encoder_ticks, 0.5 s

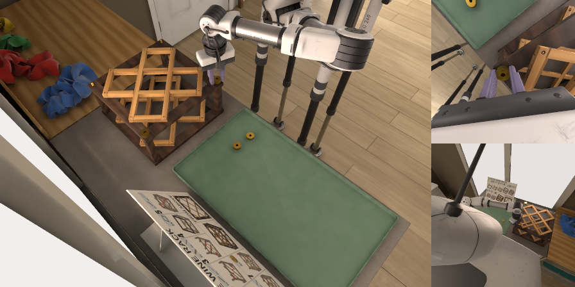R joints -70 108 73 142 65 86 -142, 519 -30 175, 0 0 -100, 93 -37 0, 26. Torso joints 686. Base. Camera 1024 527 934, -35 -41 -84, -72 70 -4
1249,3282,2876,3660,2789,3021,434,26,686,0,0,2048

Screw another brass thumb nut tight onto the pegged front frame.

1293,3160,2841,3664,2837,3139,1089,0,685,0,0,2048
